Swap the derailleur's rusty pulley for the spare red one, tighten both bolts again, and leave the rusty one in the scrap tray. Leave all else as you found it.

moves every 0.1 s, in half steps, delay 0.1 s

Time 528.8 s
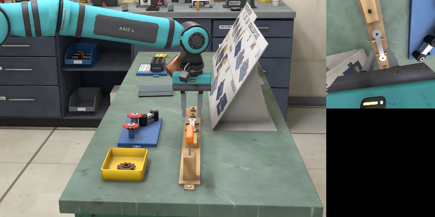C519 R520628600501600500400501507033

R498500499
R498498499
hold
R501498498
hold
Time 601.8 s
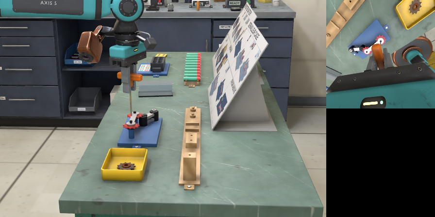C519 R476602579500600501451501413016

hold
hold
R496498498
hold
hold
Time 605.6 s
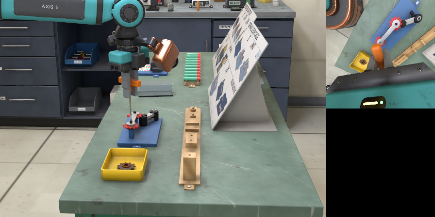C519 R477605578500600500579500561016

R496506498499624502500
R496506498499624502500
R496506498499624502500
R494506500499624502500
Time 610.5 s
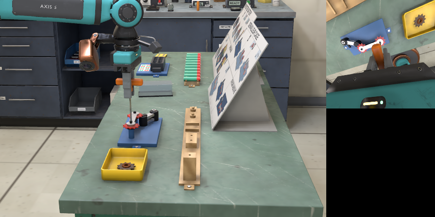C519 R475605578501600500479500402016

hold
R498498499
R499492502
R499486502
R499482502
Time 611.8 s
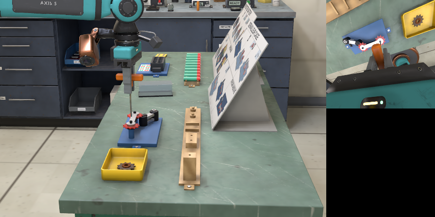C519 R476602578500600500479500402016

hold
hold
hold
R498504499
R498510499
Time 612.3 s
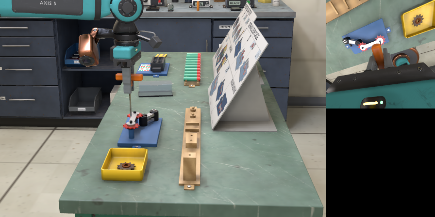C519 R475602578500600500479500402016

R498514499
R498514499
R498512499
R498512499
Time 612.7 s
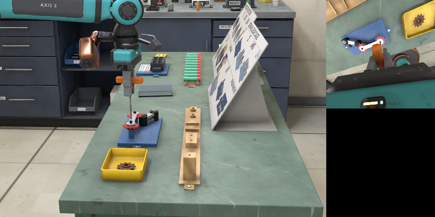C519 R476605578500600500479500402016

hold
hold
R501500498
R503494499
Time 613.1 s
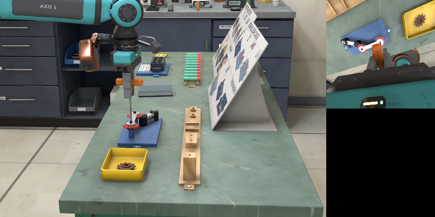C519 R475605578500600500479500402016

R500486500
R497480501
R496480500
R496486500
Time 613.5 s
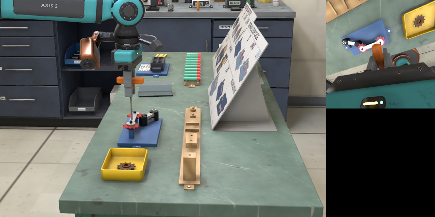C519 R476603578500600500479500402016

hold
R498492499
hold
hold
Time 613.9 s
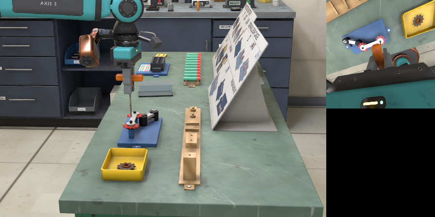C519 R476602578500600500479500402016

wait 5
R498504499
R496510498
R496514500
R496512500
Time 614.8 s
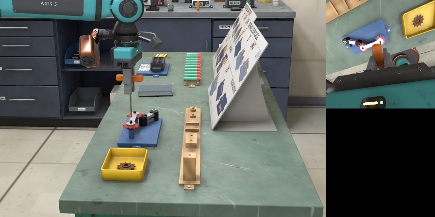C519 R476603578500600500479500402016

R496512500
R498512499
R498508499
R498506499
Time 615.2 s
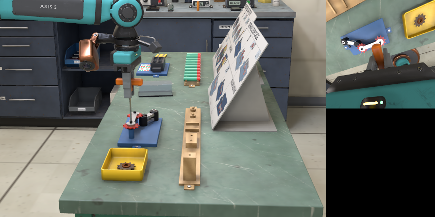C519 R475605578500600500479500402016

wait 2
R498500499
R498494499
hold
R497498501
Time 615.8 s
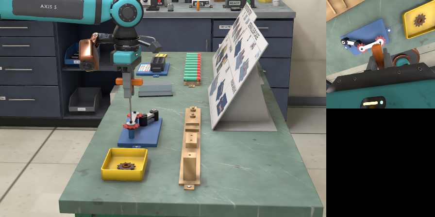C519 R475605578500600500479500402016

R497502501
R498506499
hold
hold
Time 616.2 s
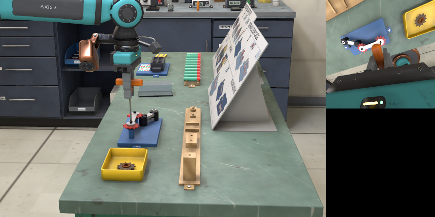C519 R475606579500600501479501402016

hold
R498498499498544499500
R498498499498590499500
R498498499500626500500
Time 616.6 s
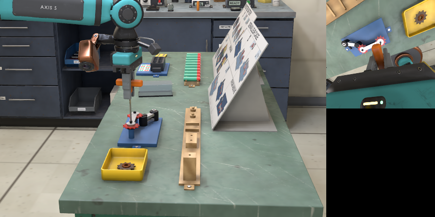C519 R475606579500600500457500410016

R498498499500632500500
R499498497500632500500
R499498497500632500500
R499498497500632500500
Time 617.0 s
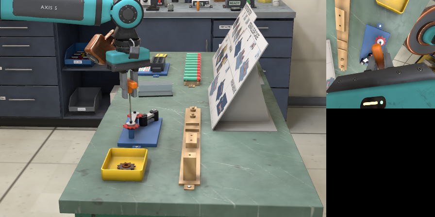C519 R476606579500600501404501471016

R500498496498632499500
R500498496497632501500
R500498496497632501500
R499498497497632501500
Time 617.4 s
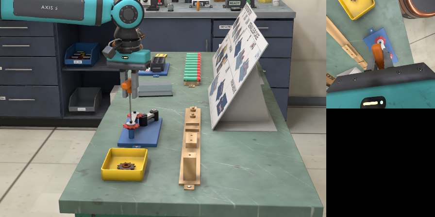C519 R477606579500600500414500551016

R499498497498632499500
R499498497498632499500
R499498497498632499500
R499498497498632499500
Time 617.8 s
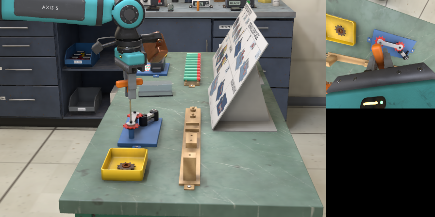C519 R477606579500600500480500598016

R499498497498632499500
R497498497498632499500
R497498497498630499500
R497498497498628499500
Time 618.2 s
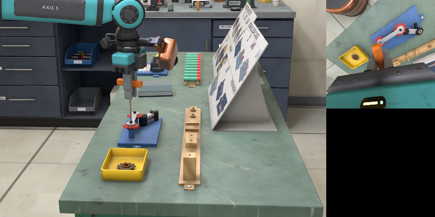C519 R477606578500600500559500581016

R496498498498628499500
R496498498497630501500
R496500498497632501500
R496498498498632499500
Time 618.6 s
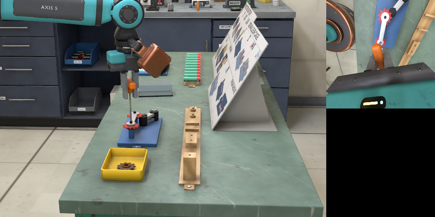C519 R477606578500600500599500512016

R496498498498630499500
R496500498500630500500
R496500498500620500500
R496496498500572500500
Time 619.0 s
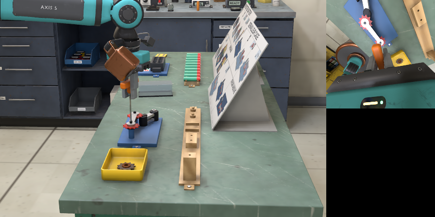C519 R476606578500600500577500436016

R496494498499514502500
R499490497499472502500
R499486497499454502500
R499486497498426499500
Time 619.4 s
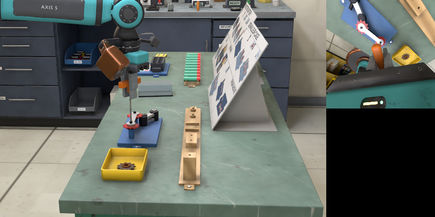C519 R476605578499600500579500439016

R498492499500396500500
R500496500500376500500
R500498500500370500500
R500498500500370500500
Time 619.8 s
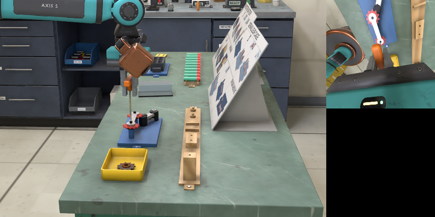C519 R477604578499600499600501505016

R498498499500368500500
R497498501502368501500
R497498501502368501500
R499496502502368501500
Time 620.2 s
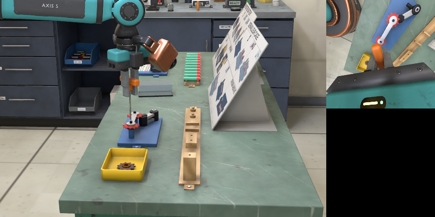C519 R477604578499600499564501577016

R499496502500368500500
R499496502500368500500
R497496501500370500500
R497496501502370501500
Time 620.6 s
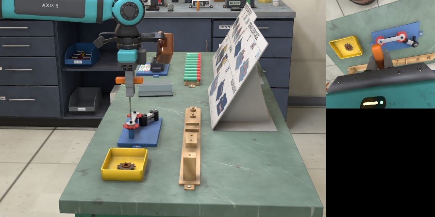C519 R477604579500600498486502599016

R497498501502368501500
R497498501501368503500
R497498501499368502500
R497498501499368502500
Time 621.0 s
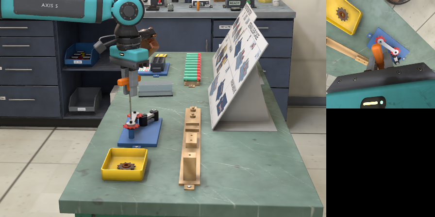C519 R477604579501600499417501556016

R496498498500368500500
R494498498502368501500
R494496498499368502500
R496496498499368502500
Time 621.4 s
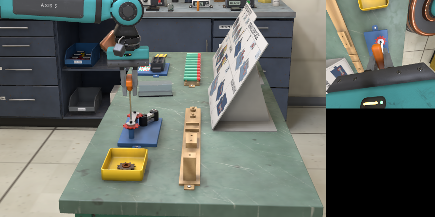C519 R476604579501600500403501476016

R499496497499368502500
R497498497499368502500
R497498497499374502500
R496502498500402500500
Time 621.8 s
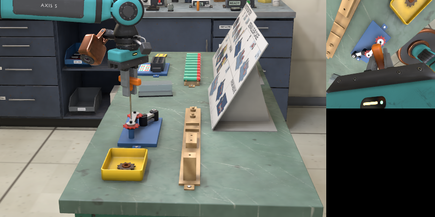C519 R476604579500600500452500412016

R496504498500436500500
R496508498500470500500
R498508499
hold
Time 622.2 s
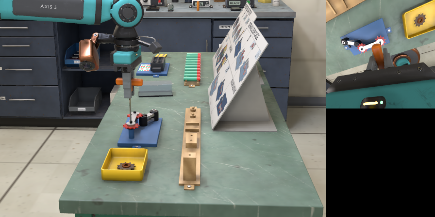C519 R475605578500600500479500402016

R498504499
hold
hold
R498498499498546499500
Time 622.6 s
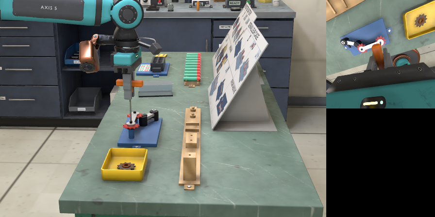C519 R476606578500600500479500402016

R498498499500592500500
R500498500500626500500
R500498500500630500500
R500498500500632500500
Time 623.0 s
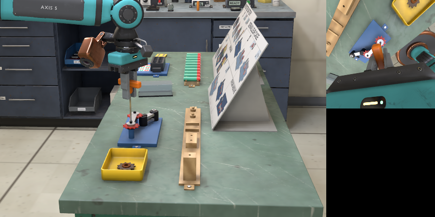C519 R476606579500600500424500435016

R498498499499632497500
R499498497499632497500
R499498497501632498500
R499498497500632500500
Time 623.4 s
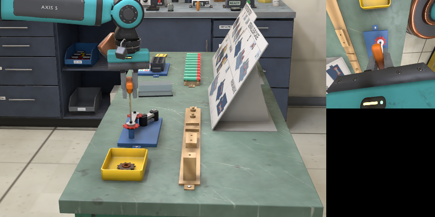C519 R476606579500600500401500512016

R500498496500632500500
R499498497498632499500
R500498496498632499500
R499498497498632499500
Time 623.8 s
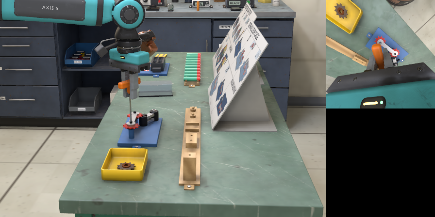C519 R477606579500600500442500581016

R500498496498632499500
R499498497498632499500
R497498497498632499500
R497498497498630499500
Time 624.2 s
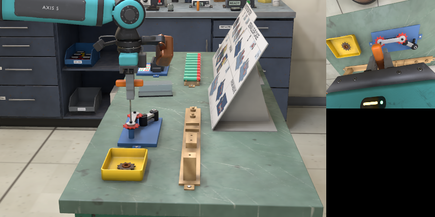C519 R477606578500600500521500598016

R497498497498630499500
R497498497498630499500
R496498498497630501500
R496498498497630501500
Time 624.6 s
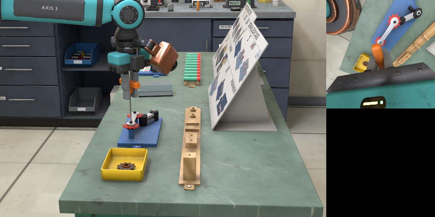C519 R477606578500600500586500551016

R496498498497630501500
R496498498498632499500
R496498500498632499500
R496498500500632500500
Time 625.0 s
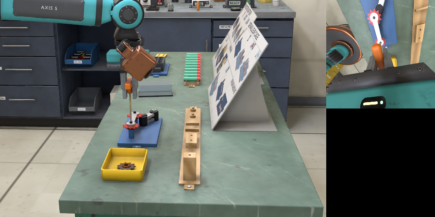C519 R476606578500600500596500471016

R498498499500620500500
R498496499500570500500
R500492500499514502500
R501488498500472500500
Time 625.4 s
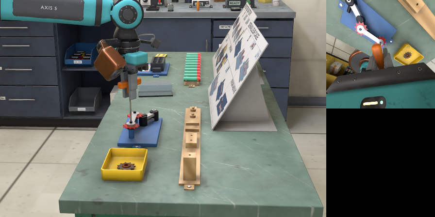C519 R476606578500600500570500428016

R501484498500454500500
R499488497501426498500
R496494498500396500500
R498498499500376500500
